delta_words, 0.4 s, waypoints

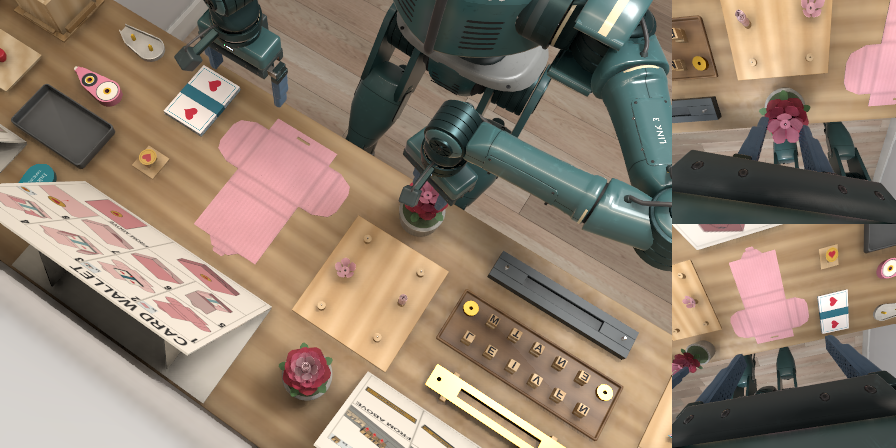R -121 869 565, 0 100 0, -83 0 56, 110. L 169 991 434, 0 100 0, -62 0 78, 43. Base. Camera 1120, 1 94 35, 100 -2 0

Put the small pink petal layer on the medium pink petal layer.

L down 7 near 1 close 1 B500500500
